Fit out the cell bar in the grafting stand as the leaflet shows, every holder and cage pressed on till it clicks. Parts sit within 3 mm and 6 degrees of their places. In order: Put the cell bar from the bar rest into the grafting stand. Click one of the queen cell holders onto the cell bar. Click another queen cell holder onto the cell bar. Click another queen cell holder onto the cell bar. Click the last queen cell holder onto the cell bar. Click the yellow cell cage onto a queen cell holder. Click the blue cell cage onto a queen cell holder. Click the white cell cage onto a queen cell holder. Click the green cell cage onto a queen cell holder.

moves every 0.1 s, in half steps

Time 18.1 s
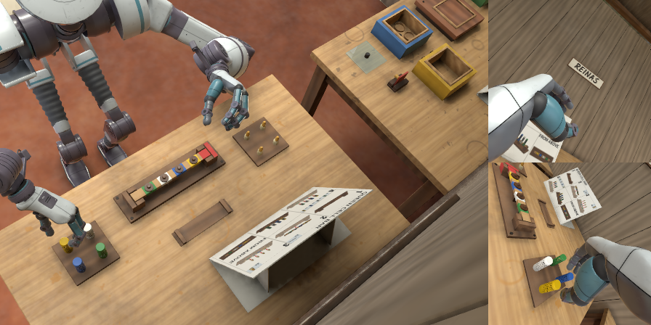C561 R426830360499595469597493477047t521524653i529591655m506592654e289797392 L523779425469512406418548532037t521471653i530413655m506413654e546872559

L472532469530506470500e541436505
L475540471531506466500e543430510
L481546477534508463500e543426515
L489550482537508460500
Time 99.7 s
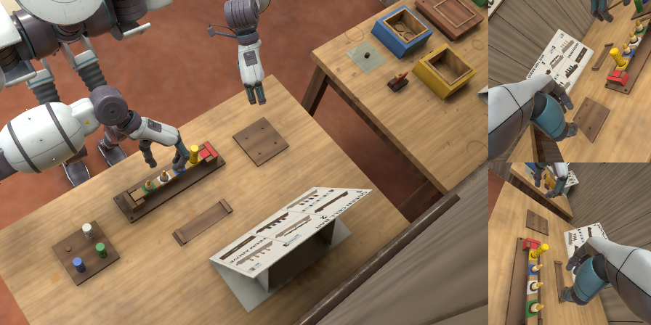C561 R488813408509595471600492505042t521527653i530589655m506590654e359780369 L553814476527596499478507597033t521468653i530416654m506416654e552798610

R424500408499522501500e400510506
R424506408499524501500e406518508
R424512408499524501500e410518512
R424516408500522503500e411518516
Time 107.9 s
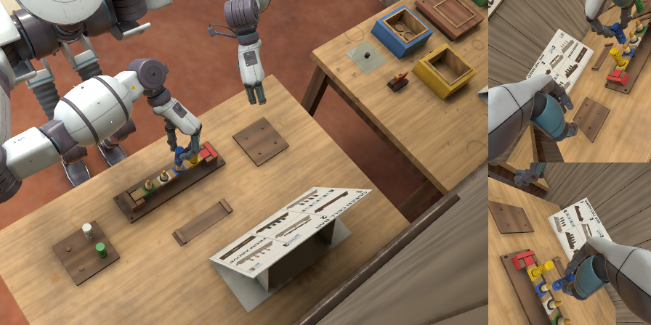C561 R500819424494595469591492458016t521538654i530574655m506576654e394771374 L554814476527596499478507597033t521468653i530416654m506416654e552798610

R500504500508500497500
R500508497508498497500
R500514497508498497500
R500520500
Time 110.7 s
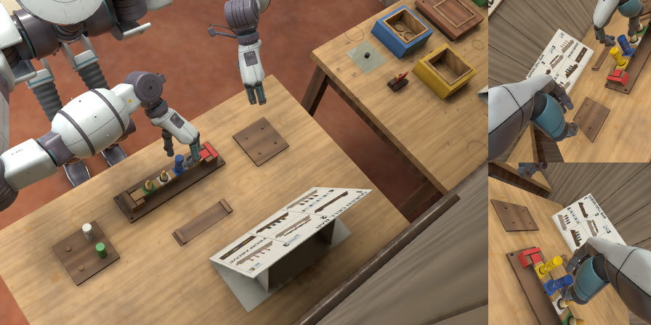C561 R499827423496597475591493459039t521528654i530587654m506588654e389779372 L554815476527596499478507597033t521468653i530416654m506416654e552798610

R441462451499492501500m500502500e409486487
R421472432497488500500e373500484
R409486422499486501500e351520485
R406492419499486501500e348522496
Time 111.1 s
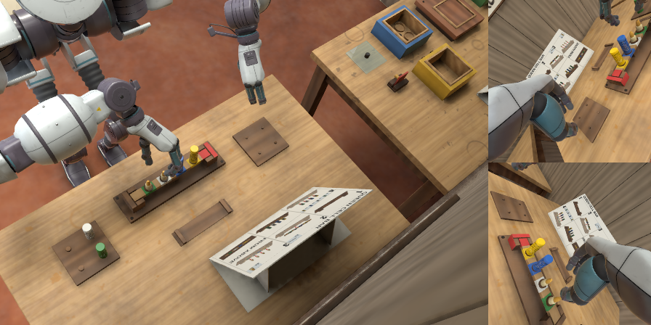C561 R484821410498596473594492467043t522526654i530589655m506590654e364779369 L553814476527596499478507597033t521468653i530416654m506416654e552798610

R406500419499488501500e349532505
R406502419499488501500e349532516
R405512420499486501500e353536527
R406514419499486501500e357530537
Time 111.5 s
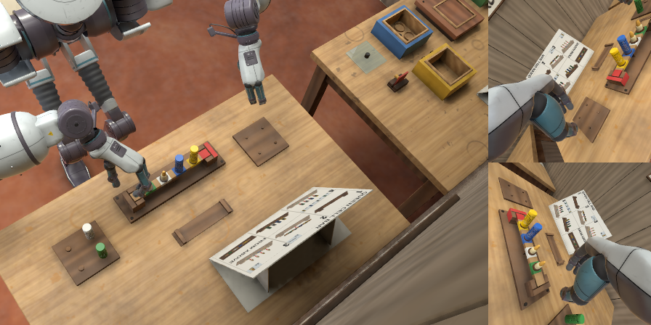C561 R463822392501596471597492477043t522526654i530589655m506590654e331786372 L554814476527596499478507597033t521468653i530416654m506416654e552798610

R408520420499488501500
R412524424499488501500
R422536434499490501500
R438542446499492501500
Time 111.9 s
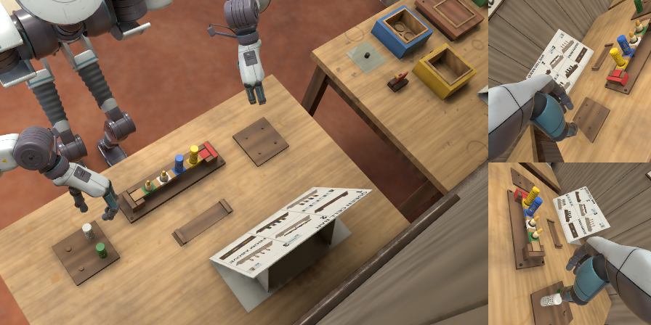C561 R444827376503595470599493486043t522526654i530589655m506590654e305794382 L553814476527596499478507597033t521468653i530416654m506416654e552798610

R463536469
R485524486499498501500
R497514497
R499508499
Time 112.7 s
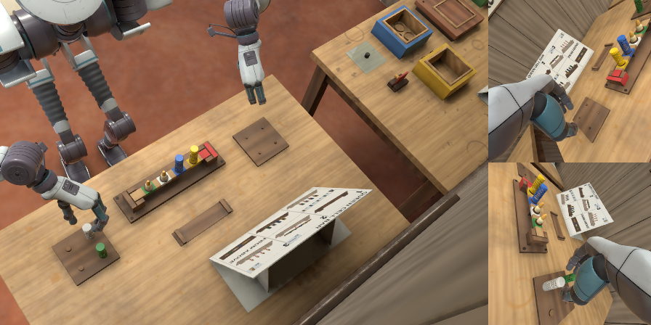C561 R439833371503595469599493489043t522526654i530589655m506590654e298797386 L554814476527596499478507597033t521468653i530416654m506416654e552798610

R501508501e500498500
R500516500e499498501
R499526499e494502503
R500532500
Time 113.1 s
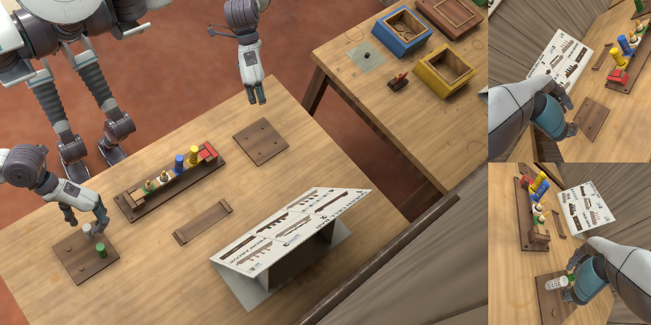C561 R439838371503595469599493489043t522526654i530589655m506590654e298797386 L554814476527596499478507597033t521468653i530416654m506416654e552798610

R500532500
R500528500
R500520500
R500514500
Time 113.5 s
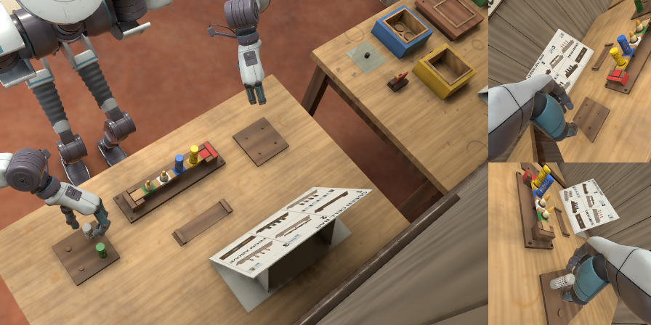C561 R439843371503595469599493489043t522526654i530589655m506590654e298799386 L554815476527596499478507597033t521468653i530416654m506416654e552798610

hold
R500502500
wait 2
Rt500503500i500498500m500498500
Rt500506500i500495500m500495500
Rt500506500i500495500
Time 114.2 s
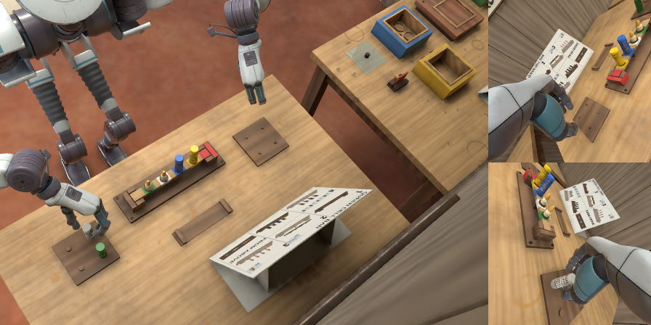C561 R439844371503595469599493489038t522529654i530587655m506588654e297799386 L554814476527596499478507597033t521468653i530416654m506416654e552798610

Rt500506500i500495500m500495500
Rt500505500i500495500m500495500
Rt500504500i500495500m500495500
Rt500504500i500494500m500495500
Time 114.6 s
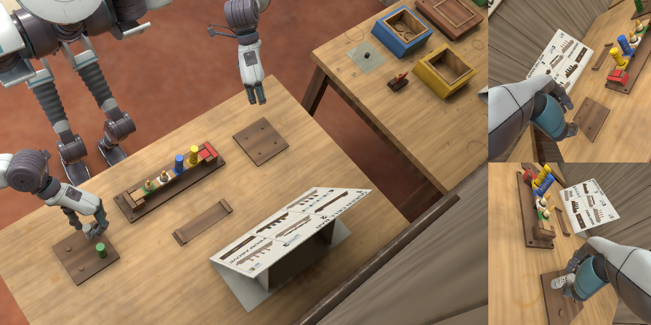C561 R439844371503595469599493489025t522535654i530581655m506581654e297799386 L554814476527596499478507597033t521468653i530416654m506416654e552798610

Rt500505500i500494500m500495500
Rt499505500i500494500m500495500
Rt499500500i500499500m500495500
Rt500504499i500497499m500499500
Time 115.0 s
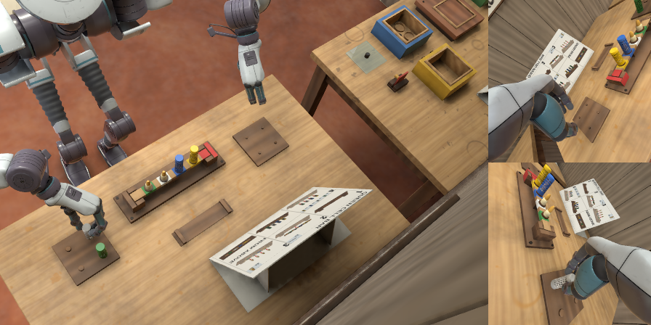C561 R439843371503595469599493489019t521537654i530576655m506577655e297799386 L554814476527596499478507597033t521468653i530416654m506416654e552798610

Rt501511497i499494498m500499499
Rt501515496i499492497m500498498
Rt501513496
Rt501513496i500491497m500495498
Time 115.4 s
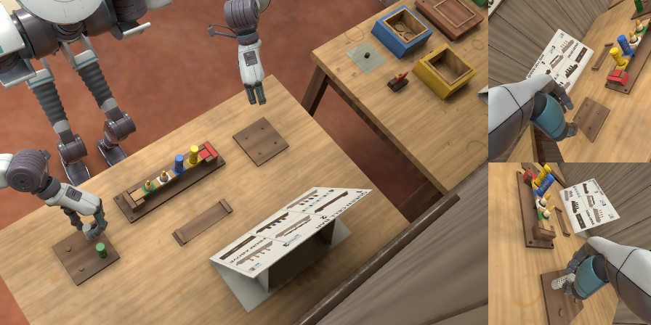C561 R439844371503595469599493489017t521539653i530576655m506577654e297799386 L554814476527596499478507597033t521468653i530416654m506416654e552798610

hold
hold
hold
R500490500
R503478503
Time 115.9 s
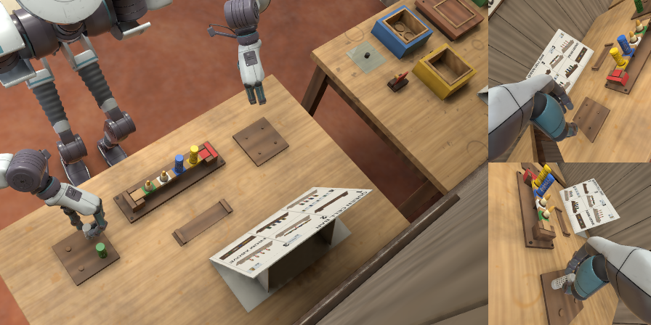C561 R439843371503595469599493489016t522540653i530576655m505577654e297799386 L554814476527596499478507597033t521468653i530416654m506416654e552798610

R513462512500502500500
R528450523501504499500
R545442539501508499500e555470469
R560442553501512501500
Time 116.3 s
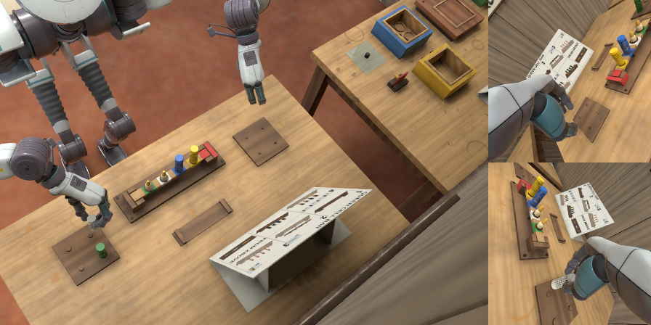C561 R444833376503595470599492485016t522540653i530576655m505577654e304795382 L553814476527596499478507597033t521468653i530416654m506416654e552797610

R569446561501512501500
R573452565500512500500t502515496i499490497m501495498e606462459 Le500502500
R575456566501512499500e613456463
R576460568501512499500e620456470
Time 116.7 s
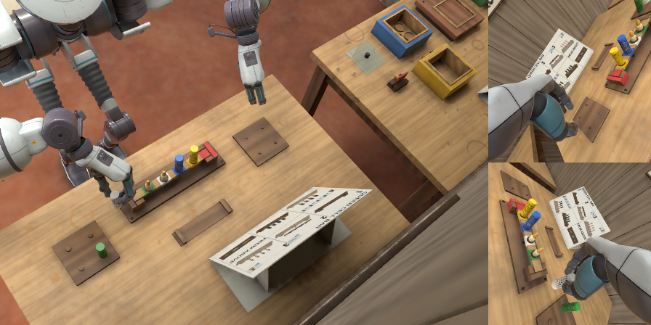C561 R460822390500596471597493476016t522540653i530576655m506577654e327787373 L554815476527596499478507597033t521468653i530416654m506416654e552798610

R576464568500514500500e626458475
R578468569501514499500e628454485
R578476569501514499500e627458492
R578480569500512500500e627456500
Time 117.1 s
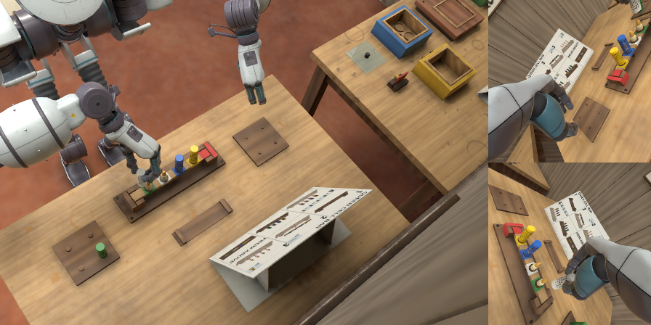C561 R477815405497596472594493466016t522540653i530576655m506577654e355777369 L554814476527596499478507597033t521468653i530416654m506416654e552798610

R570498562500512500500
R559514551501510499500
R534520531
R512520511
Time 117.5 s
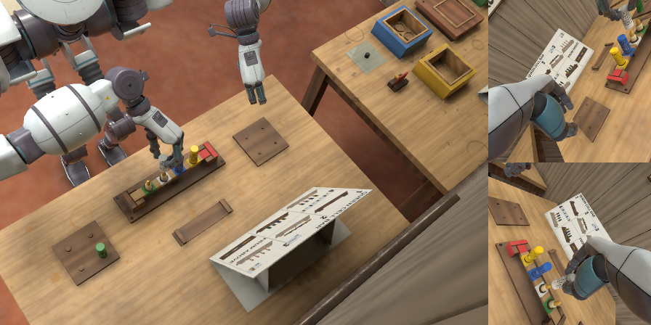C561 R489817416495596473591493459016t522540653i530576655m506577654e376774370 L554815476527596499478507597033t521468653i530416654m506416654e552798610

R500514503499500499500
R499508501
R501504501
hold
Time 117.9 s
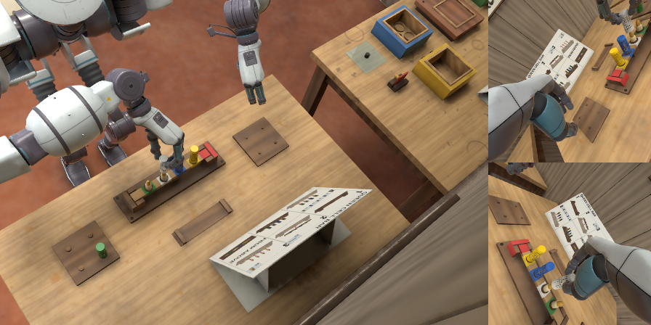C561 R489819416496596472591492459016t522540653i530576655m506577654e377775370 L553814476527596499478507597033t521468653i530416654m506416654e552798610

hold
hold
R500504497
R498510496501500501500
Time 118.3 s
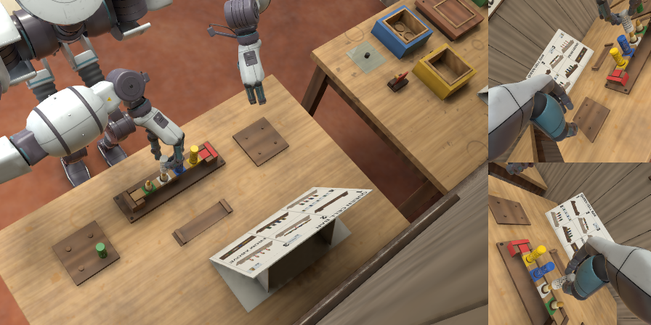C561 R489819416496596472591492459016t522540653i530576655m506577654e377775370 L553814476527596499478507597033t521468653i530416654m506416654e552798610

R498518496
R499522499e497508497
R500524500e503508500
R501524501e500508497
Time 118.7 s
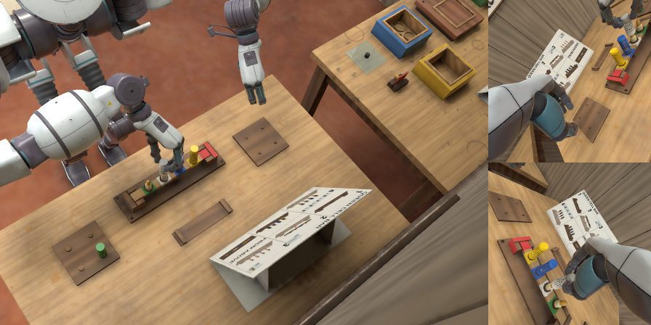C561 R489823415495596473591493459016t522540653i530576655m506577654e377777370 L554814476527596499478507597033t521468653i530416654m506416654e552798610

R501524501
R500518500
R500518500
R500516500
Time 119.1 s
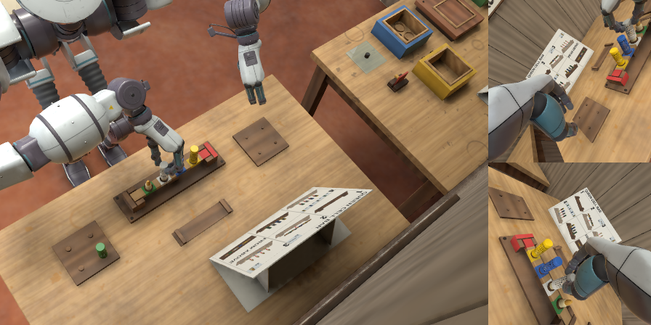C561 R489828416495596473591493459016t522540653i530576655m506577654e377779369 L554815476527596499478507597033t521468653i530416654m506416654e552798610

R500518500
R500518500t501514496
R500516500
R500512500
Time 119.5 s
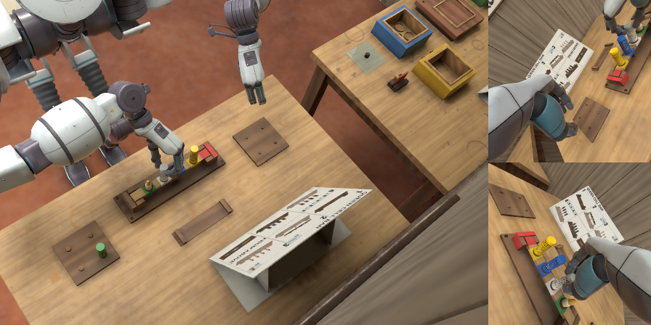C561 R489831416495596473591493459016t522539653i530575655m506577654e377782369 L553814476527596499478507597033t521468653i530416654m506416654e552797610

hold
R500508500
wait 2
R500504500t501507498i500495498m500497499
R500500500t500499500i500499500m500499500
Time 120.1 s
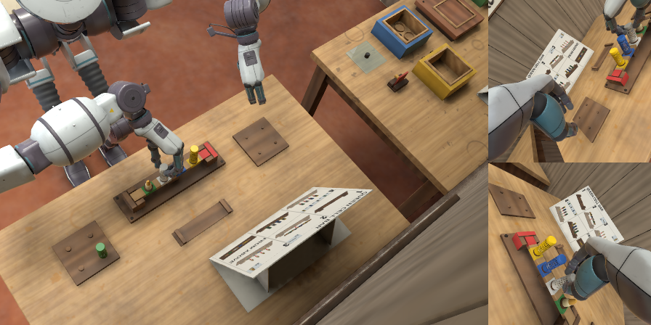C561 R489831416495596473591493459017t521539653i530576654m506577654e377782369 L553814476527596499478507597033t521468653i530416654m506416654e552798610

Ri500501500m500501500
hold
Rt500500499i500501500m500502500
R500498500t500499500i500501500
R500490500t500495500i500505500m500505500
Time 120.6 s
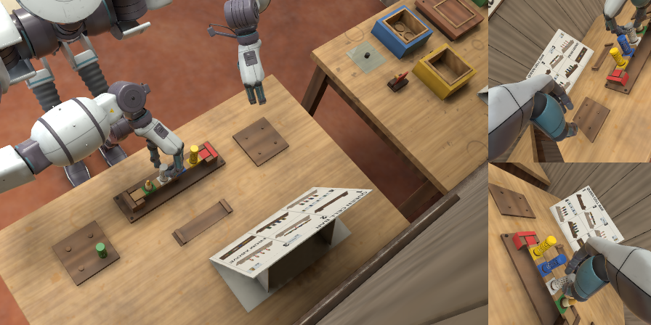C561 R489831416495596473591493459021t521537653i530578655m506579654e377782369 L554814476527596499478507597033t521468653i530416654m506416654e552798610

R500480497t500491500i500510500m500509500
R492468488t500490500i500511500m500510500e482478502 Le500502500
R482460475m500506500
R465462452t500497500i500503500
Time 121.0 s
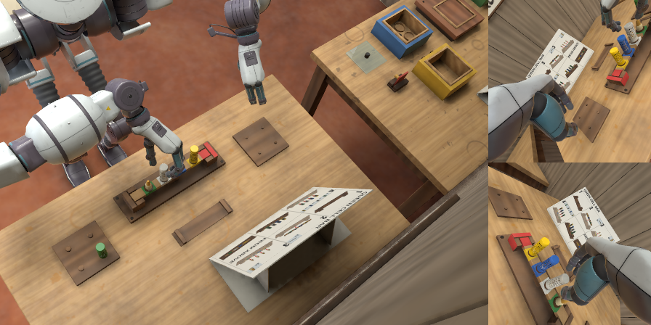C561 R487825413495596473591493459041t521527653i530589655m506589654e373778369 L554815476527596499478507597033t521468653i530416654m506416654e552798610

R450470427500498500500
R441482413499496501500e394508500
R438492408e390510505
R438498408497498500500
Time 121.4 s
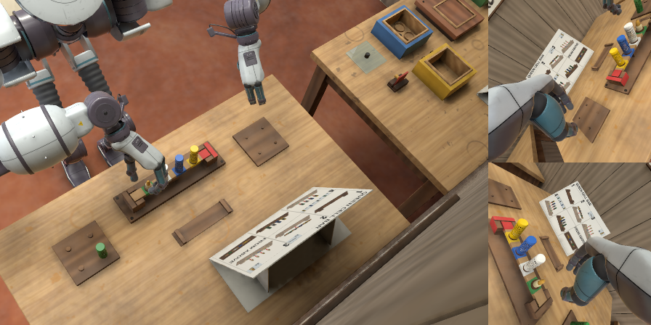C561 R475821395495596472592493461042t521527653i530589655m506589654e351780369 L553815476527596499478507597033t521468653i530416654m506416654e552799610

R438504408
R438512408499498501500e399526515
R438514408499498501500
R438520411499498501500
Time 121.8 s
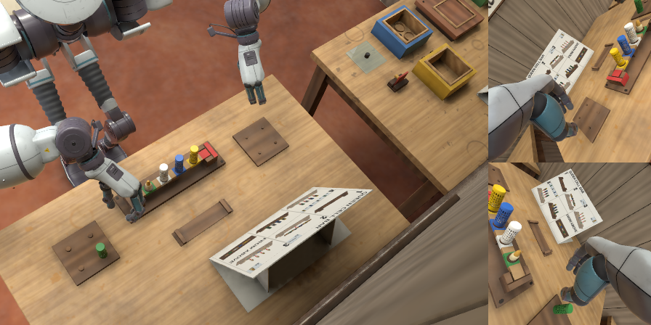C561 R462822375495595470593493463042t521527653i530589655m506589654e329786372 L554814476527596499478507597033t521468653i530416654m506416654e552798610

R443530415499498501500
R452536428497498500500e437526521
R464540445e451520518
R479534470e471512511
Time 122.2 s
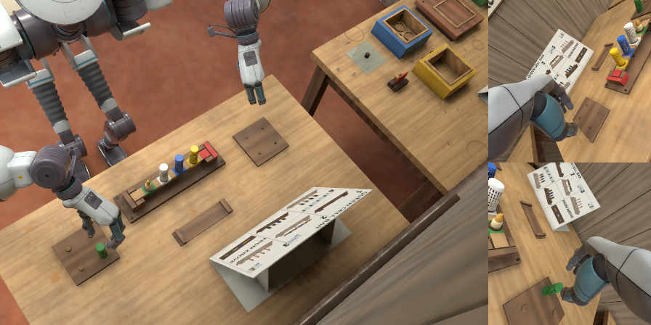C561 R451830359495595469593493464042t521527653i530589655m506589654e316792377 L553814476527596499478507597033t521468653i530416654m506416654e552798610

R492524488500498500500e487510505
R498514496
R500506500
R500502500
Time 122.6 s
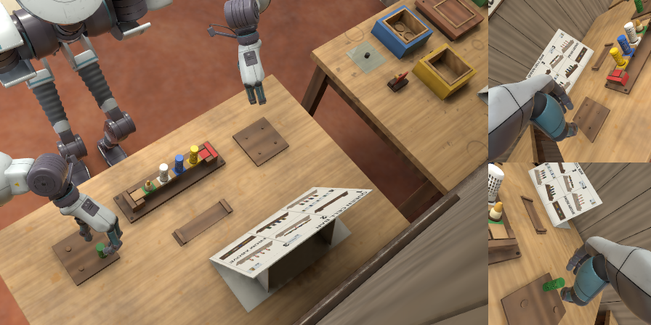C561 R450833358495595469593493465042t521527653i530589655m506589654e314793377 L554815476527596499478507597033t521468653i530416654m506416654e552798610

hold
hold
hold
R500506500
R500516500
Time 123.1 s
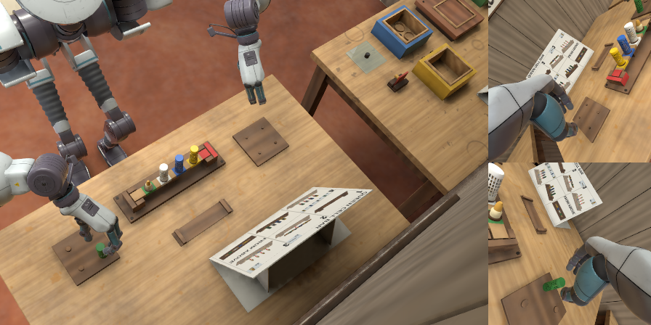C561 R450834358495595469593493465042t521527653i530589655m506589654e314794377 L554814476527596499478507597033t521468653i530416654m506416654e552798610

R499526499
R499534499
R500534500
R500528500
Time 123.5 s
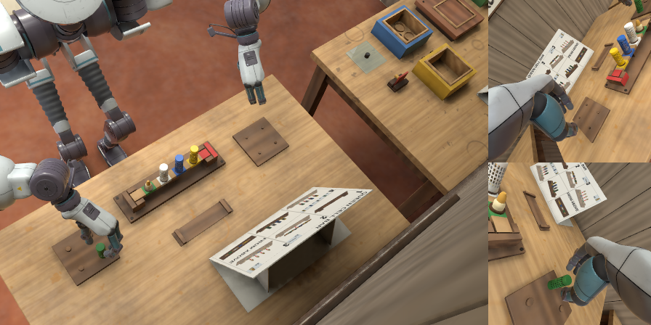C561 R450841358495595469593493465042t521527653i530589655m506589654e313797377 L553814476527596499478507597033t521468653i530416654m506416654e552798610

R500520500
R500514500
R500508500
hold
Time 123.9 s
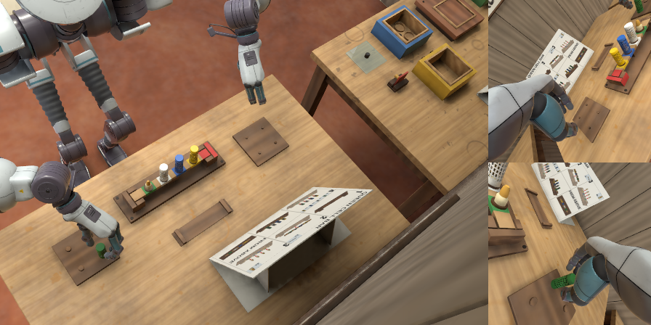C561 R450844358495595469593493465042t521527653i530589655m506589654e313798378 L554814476527596499478507597033t521468653i530416654m506416654e552798610

hold
hold
Rt500504500i500496500m500497500
Rt500505500i500495500m500495500
Rt500505500i500494500
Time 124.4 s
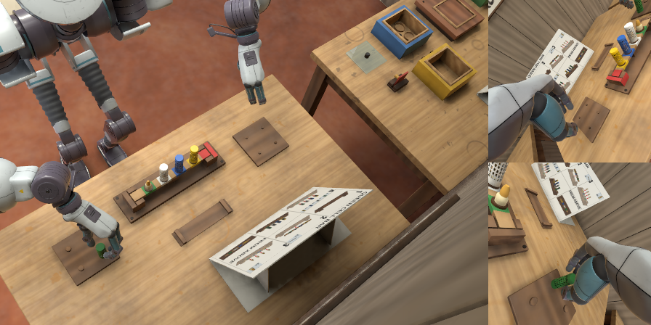C561 R450844358495595469593493465035t521530653i530585655m506585654e313798378 L554814476527596499478507597033t521468653i530416654m506416654e552798610

Rt500504500i500494500m500495500
Rt500503500i500494500m500495500
Rt500503500i500494500m500495500
Rt500504500i500494500m500495500
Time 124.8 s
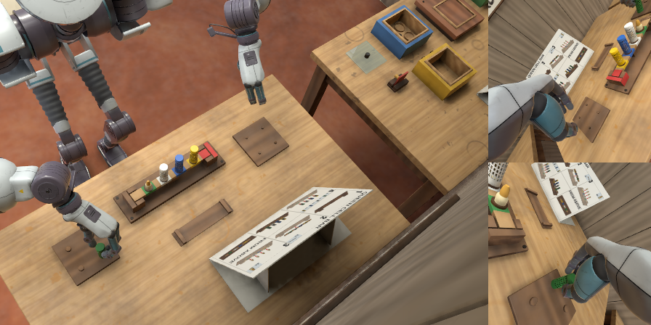C561 R450844358495595469593493465024t521534653i530578655m506580654e313798378 L554814476527596499478507597033t521468653i530416654m506416654e552798610

Ri500494500m500495500
Rt500504500i500494500m500495500
Rt500499500i500499499m500495500
Rt500501500i500498499m500499500
